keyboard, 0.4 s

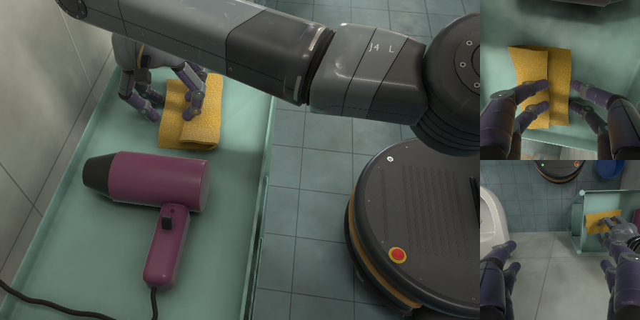R -86 256 729, 0 100 0, -15 0 -99, 151, tips 22 -87 176, 22 87 176, -22 87 176, -22 -87 176. L -122 532 510, 8 100 0, -100 8 3, 38, tips 22 28 175, 22 -29 175, -22 -29 175, -22 29 175. Camera 1356, -1 81 59, 100 1 0

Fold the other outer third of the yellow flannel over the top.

L> d3 l1 x23 thumb 0 -13 -3 index 0 17 -5 middle 0 16 -5 ring 0 -17 -5
